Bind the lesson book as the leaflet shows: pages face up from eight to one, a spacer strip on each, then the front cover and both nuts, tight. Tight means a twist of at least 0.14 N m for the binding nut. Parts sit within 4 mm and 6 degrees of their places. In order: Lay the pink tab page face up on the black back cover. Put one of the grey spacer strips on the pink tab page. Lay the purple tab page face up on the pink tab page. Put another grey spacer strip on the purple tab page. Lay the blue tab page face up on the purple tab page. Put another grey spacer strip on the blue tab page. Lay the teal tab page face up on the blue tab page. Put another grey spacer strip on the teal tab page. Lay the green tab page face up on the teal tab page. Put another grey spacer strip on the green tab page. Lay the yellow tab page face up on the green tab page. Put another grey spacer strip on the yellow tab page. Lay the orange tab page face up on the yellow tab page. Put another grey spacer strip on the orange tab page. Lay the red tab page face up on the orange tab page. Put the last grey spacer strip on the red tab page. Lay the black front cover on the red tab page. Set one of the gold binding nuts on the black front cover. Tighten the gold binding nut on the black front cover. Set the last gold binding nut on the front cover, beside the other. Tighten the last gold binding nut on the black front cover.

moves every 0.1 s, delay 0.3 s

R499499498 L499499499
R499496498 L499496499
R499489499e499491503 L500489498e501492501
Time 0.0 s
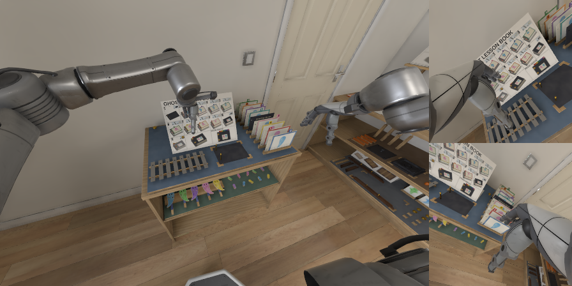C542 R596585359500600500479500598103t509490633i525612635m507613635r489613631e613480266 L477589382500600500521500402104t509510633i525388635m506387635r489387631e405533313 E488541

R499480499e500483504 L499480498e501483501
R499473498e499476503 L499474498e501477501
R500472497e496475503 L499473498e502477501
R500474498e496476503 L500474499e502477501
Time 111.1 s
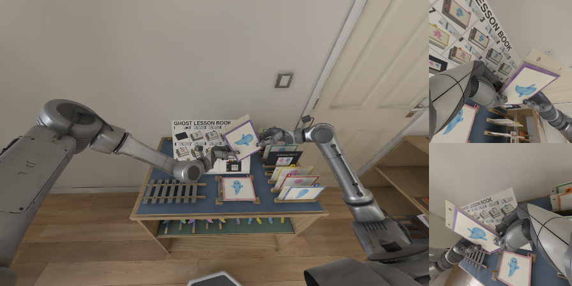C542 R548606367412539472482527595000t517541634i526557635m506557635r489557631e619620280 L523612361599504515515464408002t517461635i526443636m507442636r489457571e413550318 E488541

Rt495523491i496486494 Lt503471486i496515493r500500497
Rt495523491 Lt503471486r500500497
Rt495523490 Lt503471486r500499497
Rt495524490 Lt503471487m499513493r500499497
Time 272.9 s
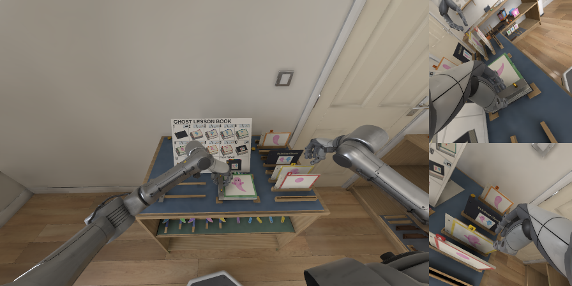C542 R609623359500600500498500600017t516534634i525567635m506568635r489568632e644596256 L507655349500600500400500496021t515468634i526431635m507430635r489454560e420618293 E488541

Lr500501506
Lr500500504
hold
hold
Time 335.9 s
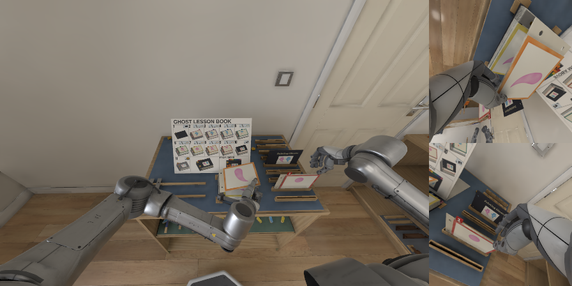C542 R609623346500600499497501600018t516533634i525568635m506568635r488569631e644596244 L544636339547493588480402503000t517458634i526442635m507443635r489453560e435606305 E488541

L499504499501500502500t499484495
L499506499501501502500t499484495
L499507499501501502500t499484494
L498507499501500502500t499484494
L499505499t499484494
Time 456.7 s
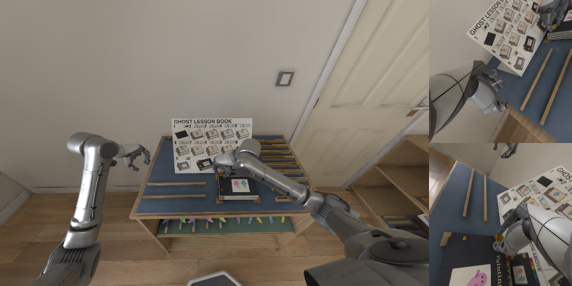C542 R508650358500600502411499546010t515532634i517567636m507548567r489546560e599625299 L416629354501600501450501413033t515474635i526425635m507425636r489457571e403631267 E488541

R500500499500516500500
R500500500500516500500
R500500499501516500500
R501499499501516500500
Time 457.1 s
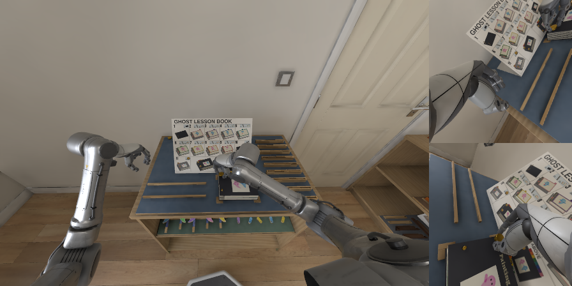C542 R508650358500600502425499566010t515532634i517568636m507548567r489546560e594630294 L416629354501600501450501413033t515474635i526425635m507425636r489457571e403631267 E488541

R501499500500517500500
R500499500500516500500
R500499499501516500500
R500500499501516500500
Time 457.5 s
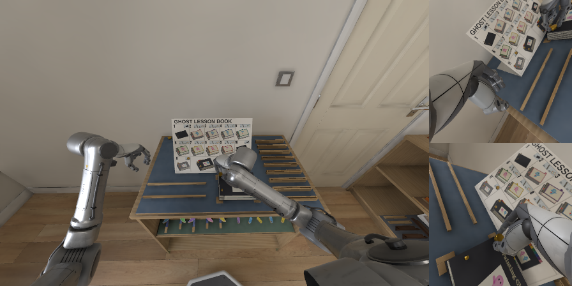C542 R508650358500600503442498581010t516532634i517568636m507548567r489546560e589635291 L416629354501600501450501413033t515474634i526425635m507425636r489457571e403631267 E488541

R500500499500517500500
R501499499500514500500
R501499499500508500500
hold
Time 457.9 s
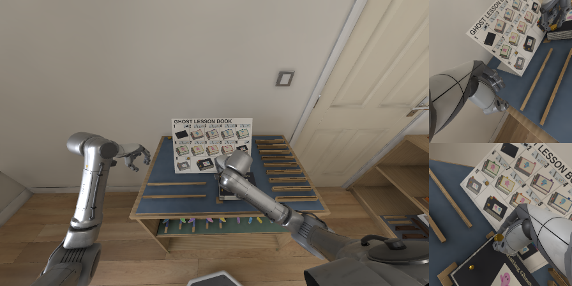C542 R508650358500600503462497593010t515532634i517568636m507548567r489546560e582639288 L416629354501600501450501413033t515474634i526425635m507425636r489457571e403631267 E488541

hold
R501499499500504500500
R501499500500516500500
R501499500500527500500
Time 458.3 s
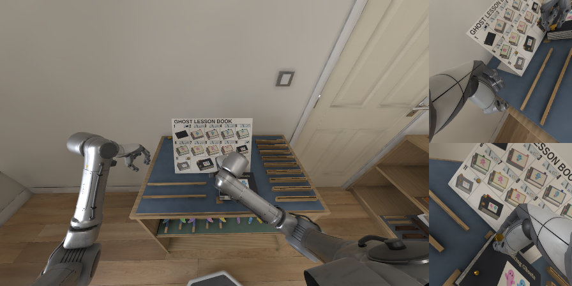C542 R508650358500600502475498597010t516532634i517568636m507548567r489546560e577640287 L416629354501600501450501413033t515474635i526425635m507425636r489457571e403631267 E488541

R500499500501532501500
R500500500501533501500
R501500499500533500500
R501499499500529500500
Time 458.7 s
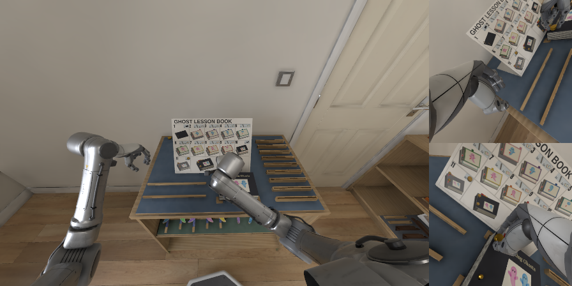C542 R508650358500600502489498599010t515532634i517568636m507548567r489546560e570642286 L416629354501600501450501413033t515474634i526425635m507425636r489457571e403631267 E488541

R500499499500516499500
R501499499500505499500
hold
R501499499500500500500
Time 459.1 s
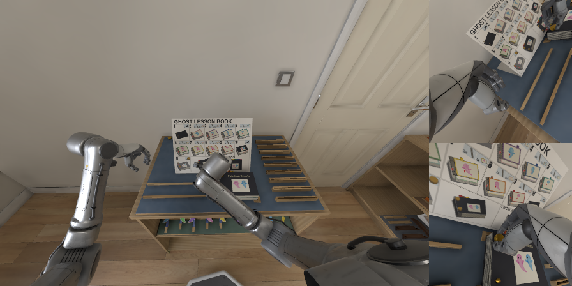C542 R508650359499600503538498592009t516532634i517568636m507548567r489546560e555644284 L416629354501600501450501413033t515474634i526425635m507425636r489457571e403631267 E488541

Rt500504499i500494498
Rt500501500i500499500
Rt500499500i500501500
hold
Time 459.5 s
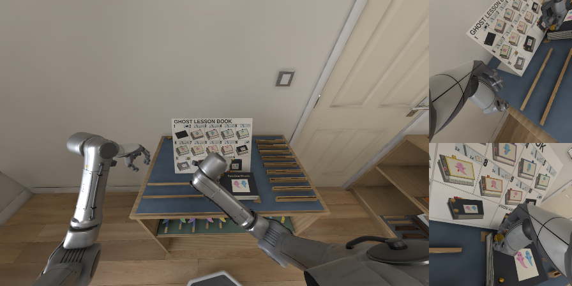C542 R508650359500600503543498590009t516532634i517568636m507548567r489546560e553643284 L416629354501600501450501413033t515474634i526425635m507425636r489457571e403631266 E488541

Rt500499500
Rt500499500i500501500
Rt500497500i500503500
hold
Rt500499500i500503500m500499503r500499502
Ri500501500m500499506r500499506
Ri500499499m500500506r500499506
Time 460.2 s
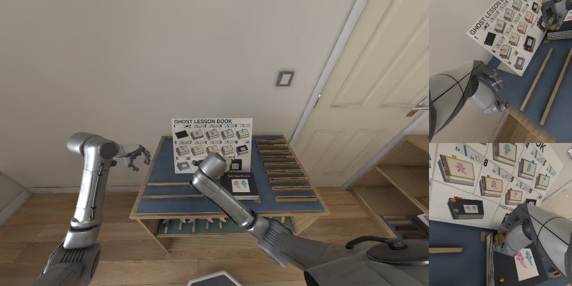C542 R508650359500600502543498590014t515530634i517571636m507548567r489546560e553643284 L416629354501600501450501413033t515474634i526425635m507425636r489457571e403631267 E488541

Rm500500504r500499506
Rm500500502r500499505
Rm500500502r500499504
Rm500500502
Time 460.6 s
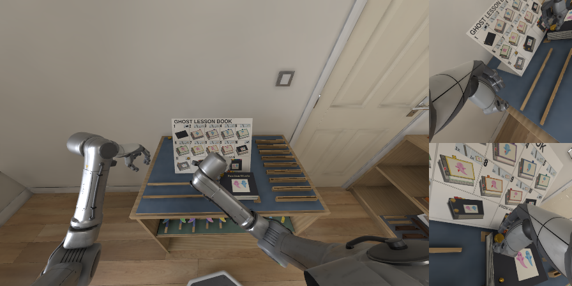C542 R508650359500600502543498590015t515529634i517574636m507547572r489545564e553643284 L416629354501600501450501413033t515474634i526425635m507425636r489457571e403631267 E488541

Rm500500502
Rm500500502r500500501
Rm500500502
Rm500500502
Rm500500502
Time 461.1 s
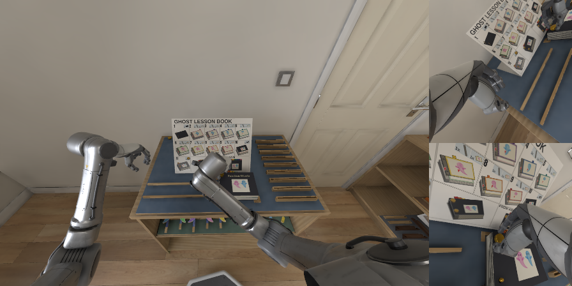C542 R508650359500600502543498590015t515529634i517572635m507547576r489544571e553643284 L416629354501600501450501413033t515474634i526425635m507425636r489457571e403631267 E488541

Rm500500502
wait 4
R502499499
hold
hold
hold
R501500499500495500500
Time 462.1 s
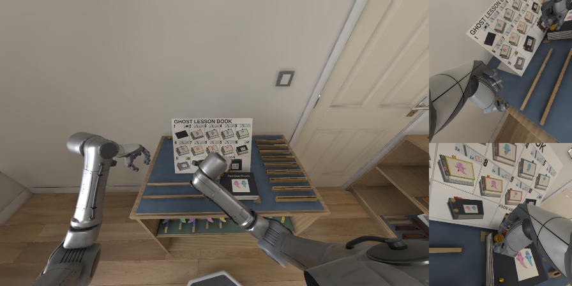C542 R508649359500600503543498590014t515529634i517572635m507547580r489544571e553643284 L416629354501600501450501413033t515474634i526425635m507425636r489457571e403631267 E488541

R501500499500483500500
R502499499500473500500
R502499499500468500500
R502499499500467500500
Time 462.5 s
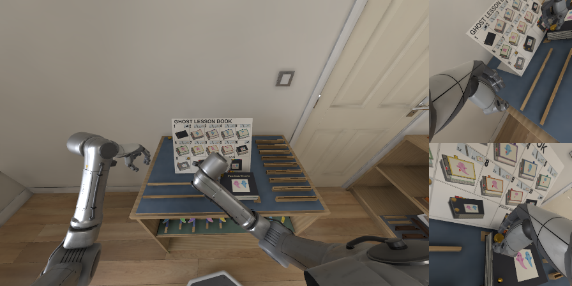C542 R508650359500600502538498592014t515529634i517572635m507547580r489544571e554644284 L416629354501600501450501413033t515474635i526425635m507425636r489457571e403631267 E488541

R501499499500467500500
R501499499500467500500
R501499499500467500500
R502498499500467500500
